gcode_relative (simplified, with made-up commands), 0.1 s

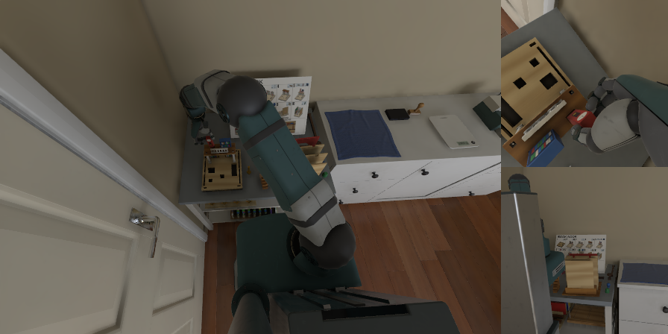R 547 311 945, 12 -57 -81, -9 81 -58, 15, tips 17 44 121, 23 74 100, 5 75 105. Base. Head -3 61. Camera 5 169 1651, 48 -3 -88, -6 -100 0

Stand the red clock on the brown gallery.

G91 G1 X0.2 Y-0.4 Z-1.6 A0.0 B0.0 C0.3 S0.7
